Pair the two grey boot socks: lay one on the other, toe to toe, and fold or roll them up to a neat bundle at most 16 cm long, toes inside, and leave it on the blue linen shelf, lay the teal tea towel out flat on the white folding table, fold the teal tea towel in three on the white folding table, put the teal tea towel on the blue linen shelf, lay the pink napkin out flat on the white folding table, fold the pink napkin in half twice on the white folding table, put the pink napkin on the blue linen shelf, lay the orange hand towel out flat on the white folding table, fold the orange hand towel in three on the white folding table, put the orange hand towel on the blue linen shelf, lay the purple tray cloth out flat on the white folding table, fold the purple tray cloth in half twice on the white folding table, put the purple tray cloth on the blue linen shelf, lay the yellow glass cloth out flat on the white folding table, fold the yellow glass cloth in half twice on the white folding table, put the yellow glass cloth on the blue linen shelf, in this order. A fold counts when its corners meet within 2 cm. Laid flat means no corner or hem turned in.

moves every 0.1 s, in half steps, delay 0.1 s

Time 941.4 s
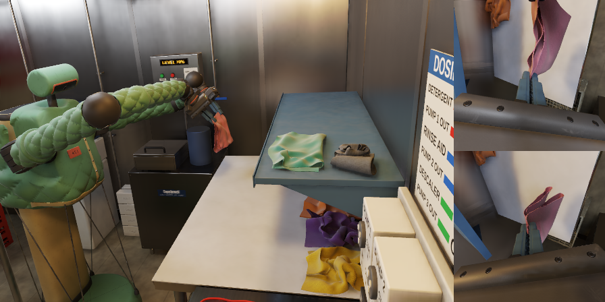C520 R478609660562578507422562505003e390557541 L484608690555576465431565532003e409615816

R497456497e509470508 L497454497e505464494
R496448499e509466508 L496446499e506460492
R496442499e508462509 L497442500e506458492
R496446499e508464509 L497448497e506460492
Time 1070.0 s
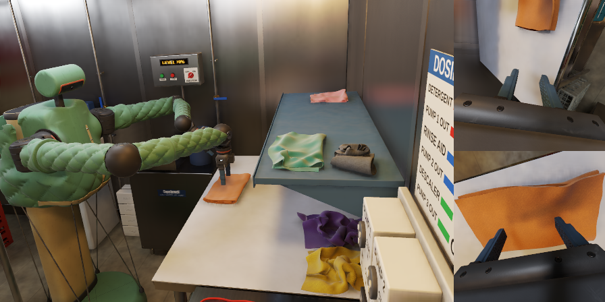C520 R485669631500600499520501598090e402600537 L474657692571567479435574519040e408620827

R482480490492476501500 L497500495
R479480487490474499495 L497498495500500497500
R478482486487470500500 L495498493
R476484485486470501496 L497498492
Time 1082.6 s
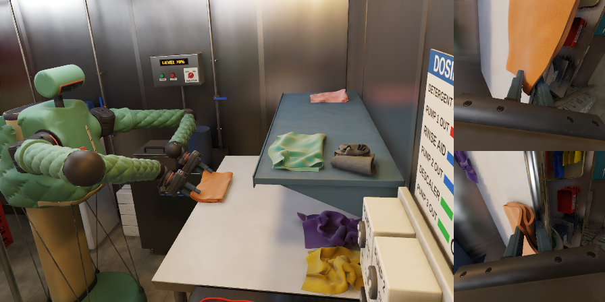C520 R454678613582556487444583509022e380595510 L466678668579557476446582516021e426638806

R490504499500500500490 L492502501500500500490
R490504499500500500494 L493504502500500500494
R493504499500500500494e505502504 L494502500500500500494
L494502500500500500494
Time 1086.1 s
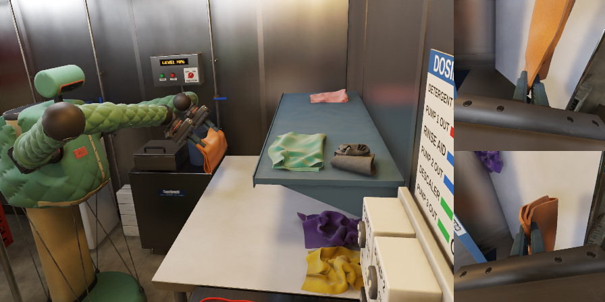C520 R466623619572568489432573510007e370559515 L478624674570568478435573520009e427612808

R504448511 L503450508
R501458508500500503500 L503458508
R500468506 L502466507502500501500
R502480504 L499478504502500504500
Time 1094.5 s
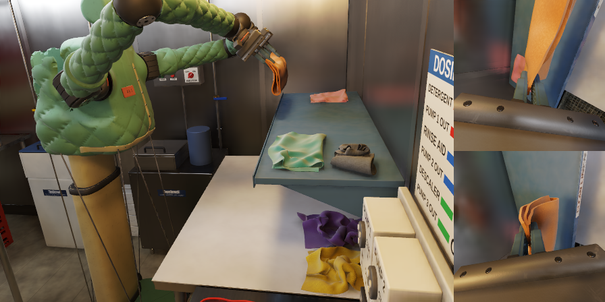C520 R539542600571569489431572509007e440482496 L551543655568570479433571520009e497536786

hold
hold
hold
R504500495 L505498497
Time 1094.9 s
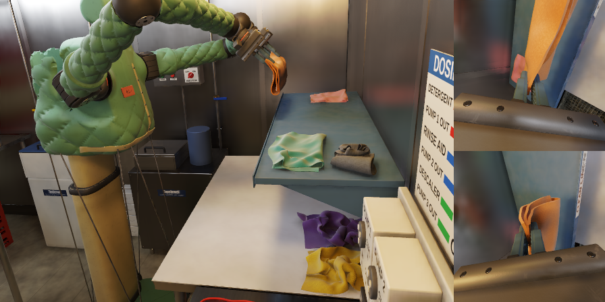C520 R539542600571569489431572509007e441482496 L551543655568570479433571520009e497536786

R511500493 L514498493
R525500490 L523500491
R534502485 L533502486
R547506479 L544502482
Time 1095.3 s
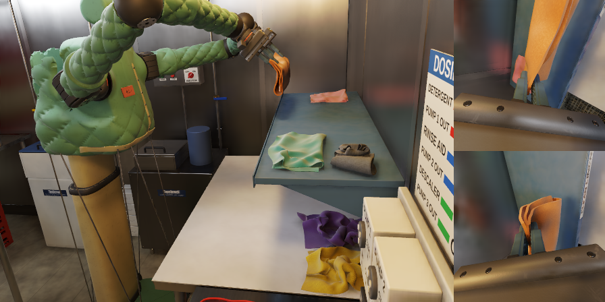C520 R543542599571569489431572509007e442483496 L556543654568570479433571520009e498537785

R555506476e525522508 L555502479
R563508475 L562506474
R565510474 L566510472
R565512474e531530513 L569510475
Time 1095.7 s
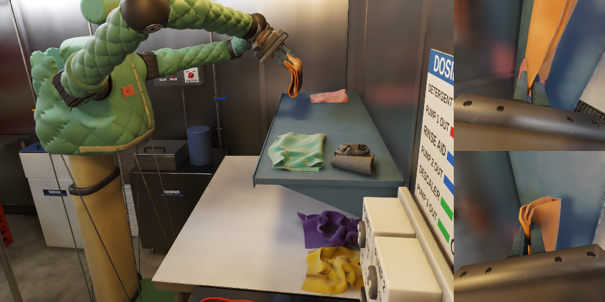C520 R557545594571570489431572509007e445486497 L569545649568570479433571520009e503538779

R566508472 L571506479
R566506475501500498500 L567504481e525506461
R562508477e534530521 L561506481500500497500
R559508480 L558506481
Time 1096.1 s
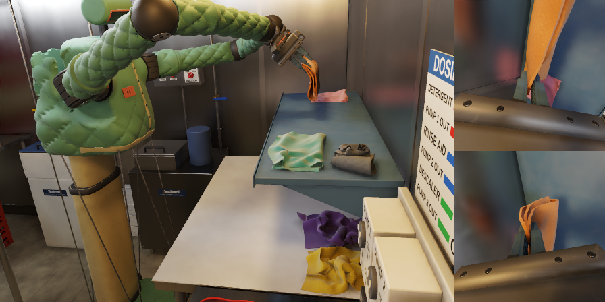C520 R572548589571570489431572510007e449491499 L585548644568570479433571520009e507540773

R555506481500500500500 L554506483500500500500
R554514483 L551512483
R552510482 L550510482
R551510483e536526528 L551512483
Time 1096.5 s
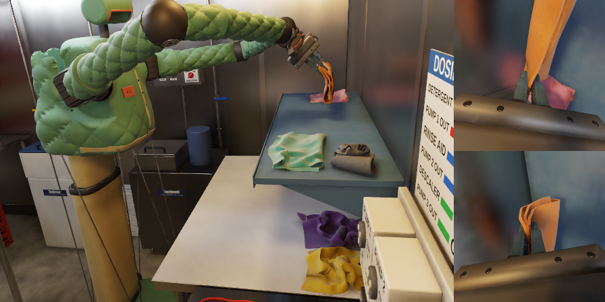C520 R586551585571570489431572510007e455495502 L598551641569570479433572520009e511541766

R553514484 L554512483
R553516487 L551514486
R553518487 L550516488
R549516489 L547516488
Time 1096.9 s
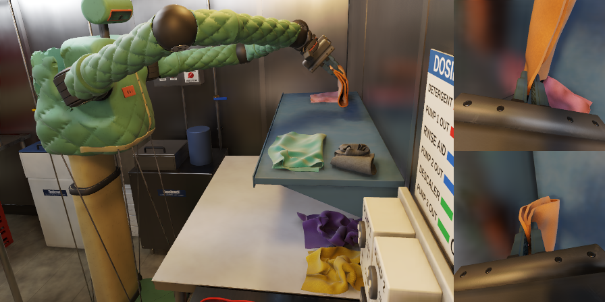C520 R598554582571570489431572510007e460499507 L610555638568570479433572520009e515542760

R545514491 L545516491
R539514491 L539516491
R532516490 L532516493e516510466
R519516493e528528529 L521518494
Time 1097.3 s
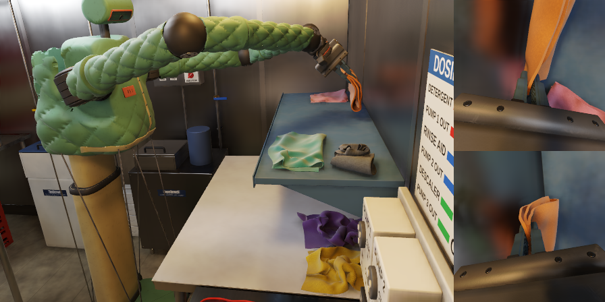C520 R609559580571570489431572510007e465504511 L620559636569570479433572520009e517545755

R510516495 L511516493
R500514497 L498514496
R490520499 L490516499
R483518501 L483516501
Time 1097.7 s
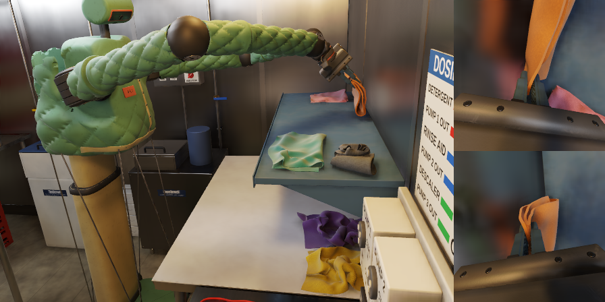C520 R611563580571569489431572510007e467506513 L623564635569569479434572520009e518545753

R479516503 L477516502
R476518503 L475516502
R477518502 L475516502
R475520502 L473520504
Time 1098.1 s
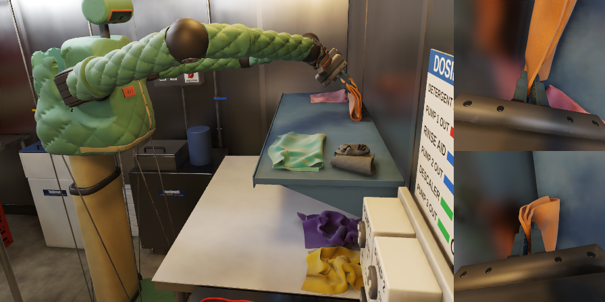C520 R607568581571569489431572510007e466508511 L619568636569569479434572520009e517547756

R471520504 L472520505
R469520505 L468520504
R468520507 L465518504
R465520507 L465516507
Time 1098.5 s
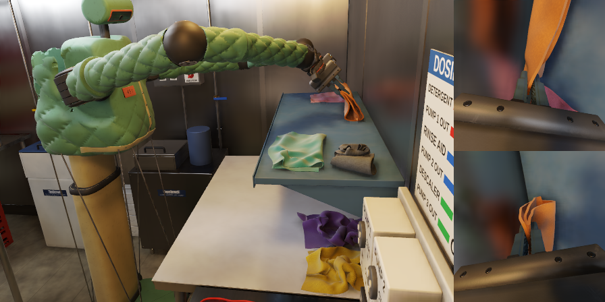C520 R602573582571569489431572510007e465509509 L613573637569569479434572520009e515550759

R464520506e506514502 L467518508
R465520507 L468520504
R468520507 L468518504
R468524507500500500500 L466520506500500500500
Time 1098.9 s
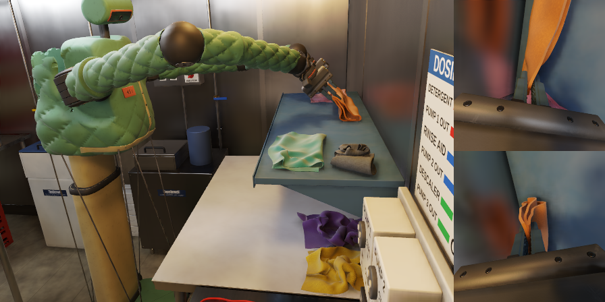C520 R595578584571569489431572510007e463510506 L606578639569569479434572520009e513552763

R466522506 L466522506
R468520504500500500500 L469520502500500500500
R469518502 L469518502
R472518502500500500500 L472518502e499508502
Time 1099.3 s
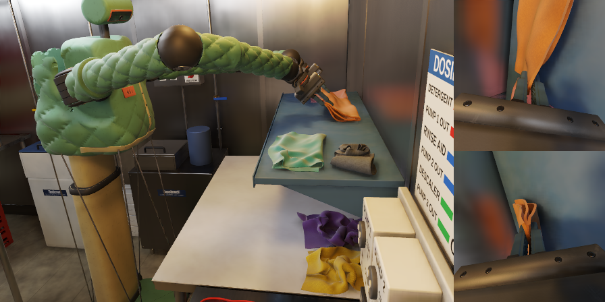C520 R589583585572569489432573510007e462512504 L600583640570569479434573520009e511555767

R473516504 L472516502
R473516504 L472514505
R473514504 L474514506
R476512503 L476514506
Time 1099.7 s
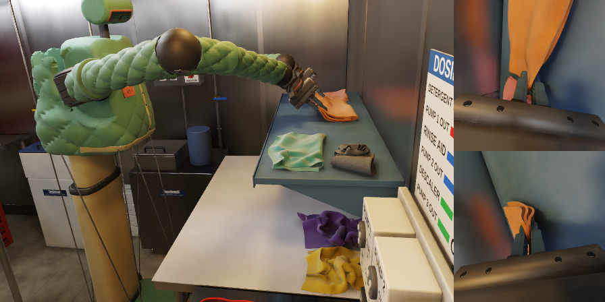C520 R584587586572568489432573510007e461514502 L595587641570569479434573520009e509556770

R479510503e508510506 L479512506
R483506501 L485508503
R486502501 L487504500
hold
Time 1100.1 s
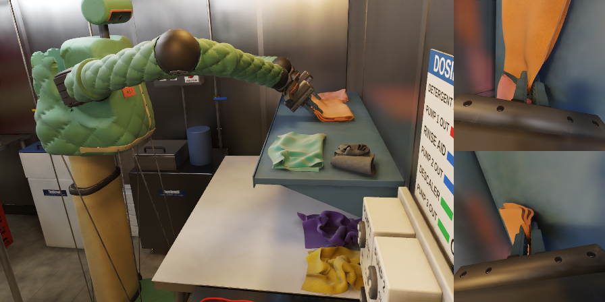C520 R580589587572568489432573510007e461514501 L592590643570568479434573520009e507558772

hold
R497498497 L497498497
hold
L496498499500500500504
L498496499
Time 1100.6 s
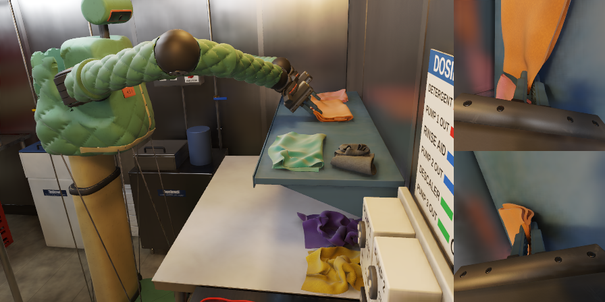C520 R580590587572569489432573510007e461514501 L591590642570568479434573520009e507558772

R497496497501500498508 L500494497500500500515
R501496496 L500492497500500500506
R501496496500500500518 L501492496
R501494498 L502492494
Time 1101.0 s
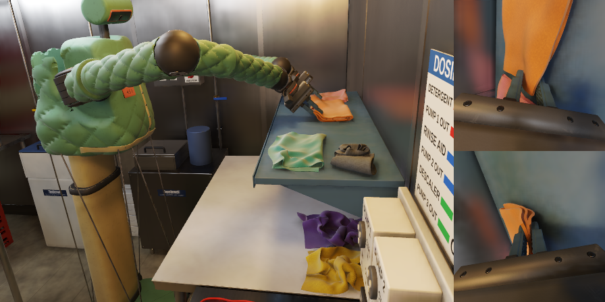C520 R581590587573568489433573510021e460515500 L592589642570568478435573519024e507558772

R501494498500500500505 L503492497503500500510
R501494498 L501492498
R498494499 L498492499500500500500
R493494499 L493494499
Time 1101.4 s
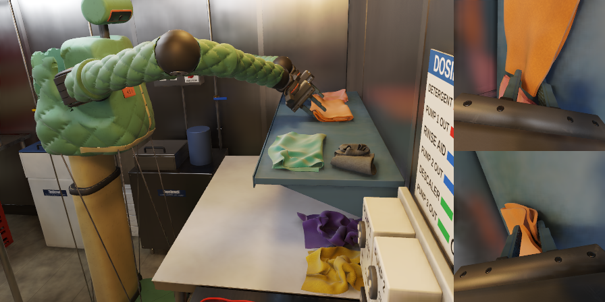C520 R582589587572568489433573510030e461515501 L593589642570568479435573520030e508557771

R487494500 L487496502
R480496502 L478496505
R475496502 L471498507
R470496501 L465498507
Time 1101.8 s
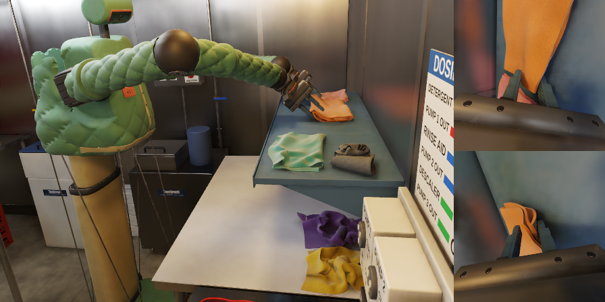C520 R579589587573568489433573510030e460514500 L590588643570568479435573520030e507557772

R468496504 L464498509
R468498504e503502503 L464498509e495498506
R469498502 L464498509
R473496501 L466496506
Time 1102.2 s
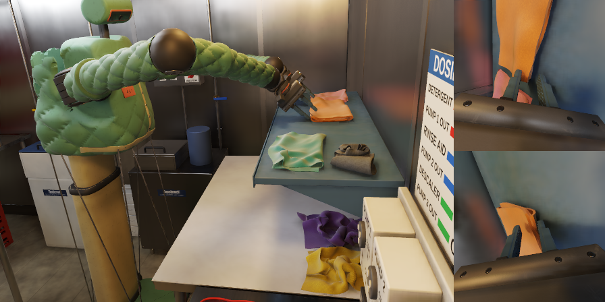C520 R573588588573568489433573510030e458514498 L583589645570568479435573520030e505557776

R474498499500500500504 L471498504500500500505
R477492502 L476490503
R479484503 L482482503
R478472505 L480470504
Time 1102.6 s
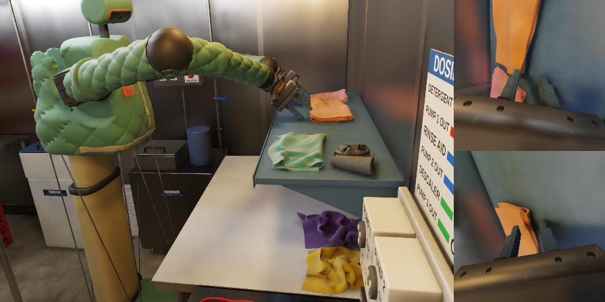C520 R568588588573568489433574510034e457513496 L578588646570568479435573520035e503557779

R478462505500500500504 L479460503500500500504
R482456503 L480454502
R487456500e499480507 L483456501
R490468497 L489466501
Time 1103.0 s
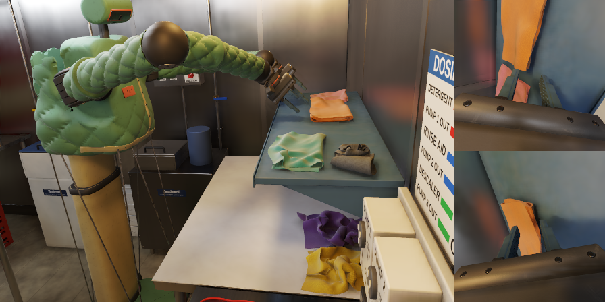C520 R565580589573568489433574510038e454509495 L574580647570568479435573520039e502554780

R493478496 L494478500
R497488497 L496488499
R498494499502500501505 L497494497500500500504
hold
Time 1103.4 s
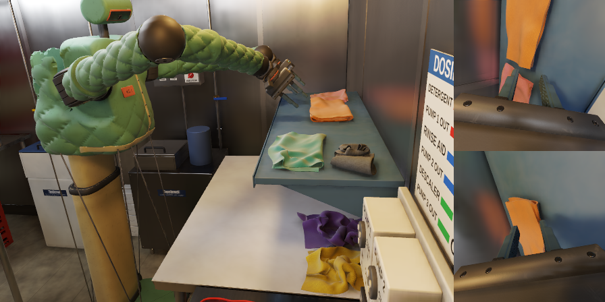C520 R564576589573568489433573510038e453506495 L573576648570568479435573520039e502552780

hold
hold
R494496498498500499497
hold
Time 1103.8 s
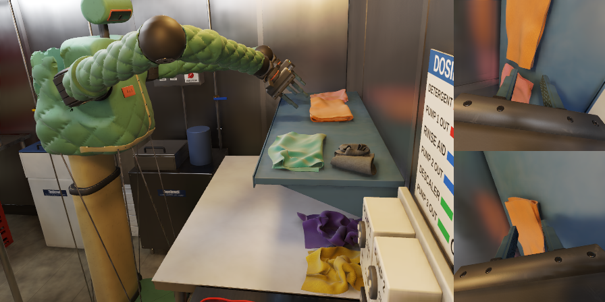C520 R564576589572568490432573510043e453506495 L573576648570568479435573520043e502552780

hold
L497496500500500500503
hold
L498496499502500501500
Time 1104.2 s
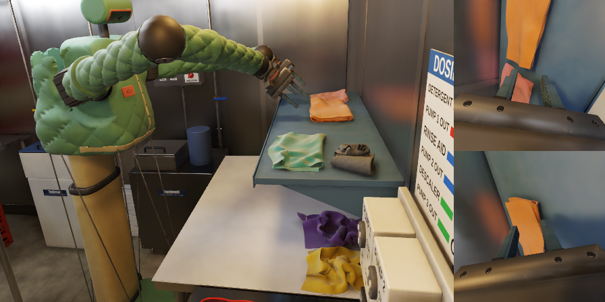C520 R564576589573568489433573510040e453505495 L573576648570568479435573520046e502552781

L501494496502500504494
L505492494502498507495
L508492494504498511500
L512490495507500516500
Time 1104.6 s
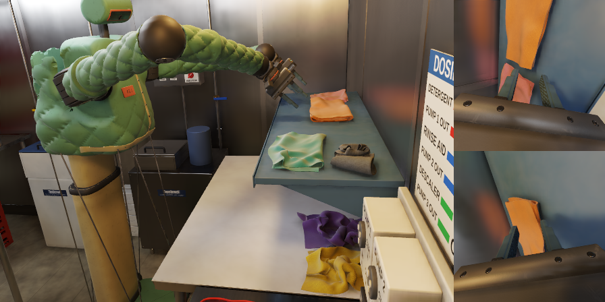C520 R564576589573568489433573510040e453505495 L575576647567571480432570520040e503552779

L517488496506498521500
L520486496506498524503e527484460
L519486493508498525500
L522488493508498525500
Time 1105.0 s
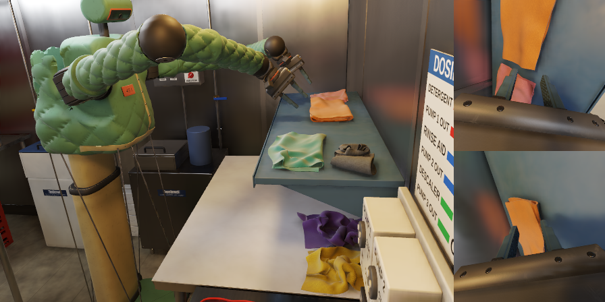C520 R564576589573568489433573510040e453505495 L579574647555582484421557522044e507549774

L522494493508498525500
L521490494506496524500
L519492493506496524500
L519500493506498524505
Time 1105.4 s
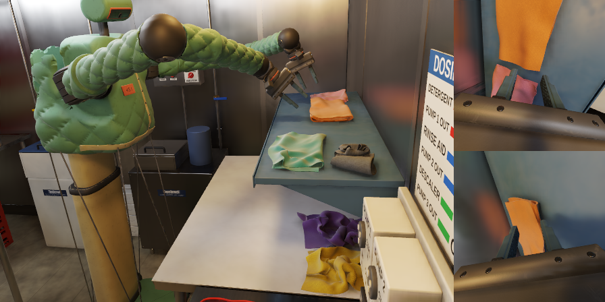C520 R564576589573568489433573510040e453505495 L585573645539592490411540523044e512546766

L521508491508498525500
L522516493508498525503
L525522492508496528500
L521524494508496525500e528504437
